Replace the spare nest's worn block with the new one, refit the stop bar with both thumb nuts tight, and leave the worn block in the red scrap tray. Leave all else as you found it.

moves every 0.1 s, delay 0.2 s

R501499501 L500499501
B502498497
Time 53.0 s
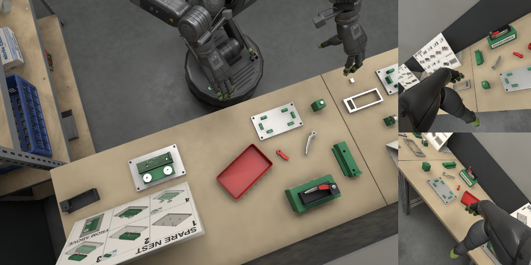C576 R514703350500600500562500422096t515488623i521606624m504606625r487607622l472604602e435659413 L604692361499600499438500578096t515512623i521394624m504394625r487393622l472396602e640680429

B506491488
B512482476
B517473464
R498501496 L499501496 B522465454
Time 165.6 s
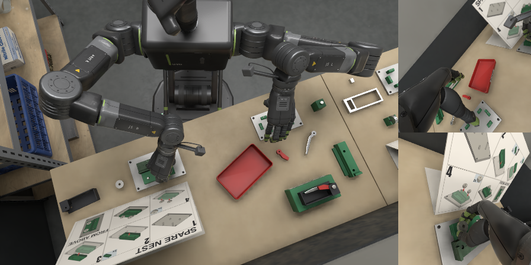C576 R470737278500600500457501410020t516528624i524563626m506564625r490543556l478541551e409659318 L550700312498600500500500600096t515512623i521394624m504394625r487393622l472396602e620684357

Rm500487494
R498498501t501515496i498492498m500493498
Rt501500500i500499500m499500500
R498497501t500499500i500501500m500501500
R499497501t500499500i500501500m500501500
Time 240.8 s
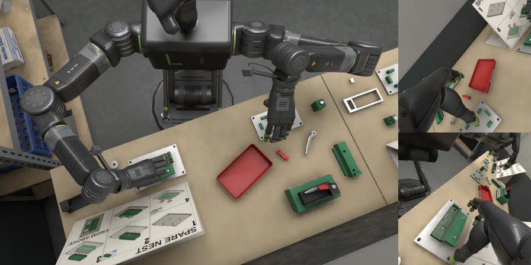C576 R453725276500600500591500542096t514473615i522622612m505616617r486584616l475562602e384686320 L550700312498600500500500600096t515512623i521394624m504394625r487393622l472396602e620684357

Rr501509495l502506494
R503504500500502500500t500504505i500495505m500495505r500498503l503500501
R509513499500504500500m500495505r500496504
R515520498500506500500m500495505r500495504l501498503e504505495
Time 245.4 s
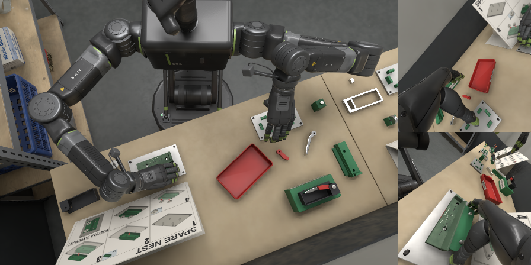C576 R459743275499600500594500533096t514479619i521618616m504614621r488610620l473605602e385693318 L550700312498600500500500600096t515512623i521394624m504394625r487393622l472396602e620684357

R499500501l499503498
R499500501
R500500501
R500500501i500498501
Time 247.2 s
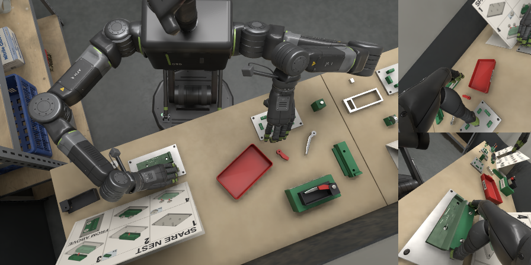C576 R459743275499600500594501533096t516487622i521614619m504613622r488607622l471605602e385693318 L550700312498600500500500600096t515512623i521394624m504394625r487393622l472396602e620684357

R501491502500500499500
R501489502
R501490502
R501490501
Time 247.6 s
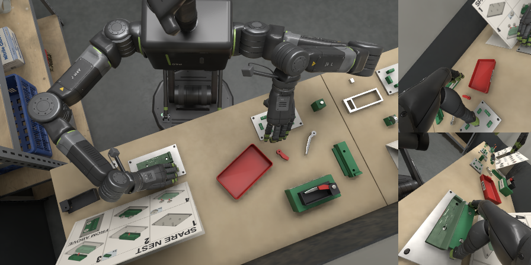C576 R459742275499600500594500533096t516487622i521614619m504613622r488607622l471605602e385693318 L550700312498600500500500600096t515512623i521394624m504394625r487393622l472396602e620684357

R501490502
R501489502t498528503i499474507m501485503
R501489502
R501489501
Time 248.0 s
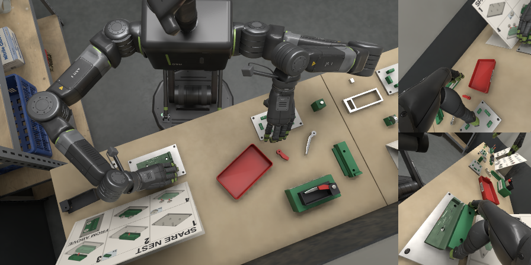C576 R459739275499600500594500533096t516487622i521614619m504613622r488607622l471605602e385692319 L550700312498600500500500600096t515512623i521394624m504394625r487393622l472396602e620684357

R501490501
R501491501
R501493501
R500495500
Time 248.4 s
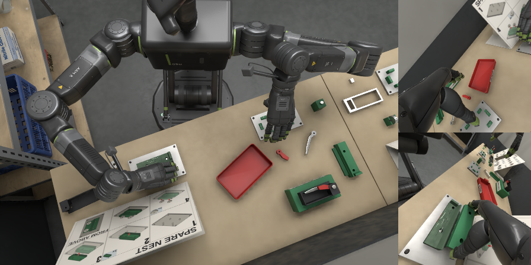C576 R459735275500600500594500533096t515487622i521614619m504613622r488607622l471605602e385690319 L550700312498600500500500600096t515512623i521394624m504394625r487393622l472396602e620684357

R499497501
Rt498527503
hold
hold
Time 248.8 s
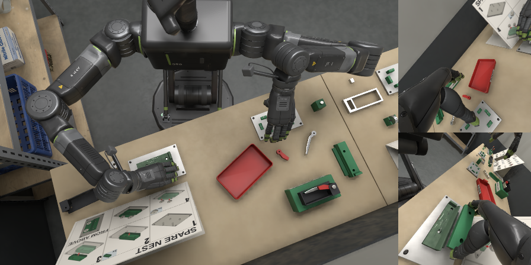C576 R459734275500600501594500533096t515487622i521614619m504613622r488607622l471605602e385690319 L550700312498600500500500600096t515512623i521394624m504394625r487393622l472396602e620684357

hold
Lr500502500
Rt499526503i499473507m500484502 Li501500500m501500500r500520501l501508504
Li502500500r501551487l503537506
Li502500500m502500500r502561457l507561486
Lr502540448l506552460
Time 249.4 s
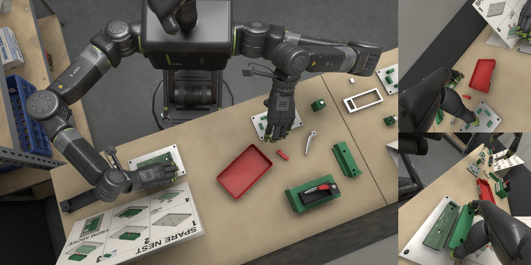C576 R459734275500600500594500533096t515487622i521614619m504613622r488607622l471605602e385690319 L550700312498600500500500600096t515512623i522395624m505394625r488408623l473402605e620684357

Ll504524456
Lr501501488l500503472
Lr500500498l500500492
R499498500 L498499501t500498501i500506501m500503500r500500497l500499496
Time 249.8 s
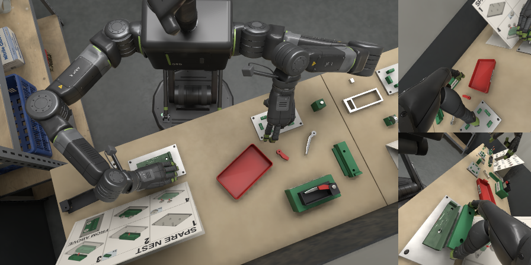C576 R459734275500600500594500533096t515487622i521614619m504613622r488607622l471605602e385690319 L550700312498600500500500600096t515512623i523394624m506394625r490460570l479462566e620684357

R497496500t499525503i499472507 L493500500t500492501i500511501m500508500
R495492500e499494501 L486502499499499500500t500489501i501514500m500512500
R492489499 L478504496499497500500t500487501i501512500m500512500
R489487498 L470506493499496500500t500488500i500511500m500512500
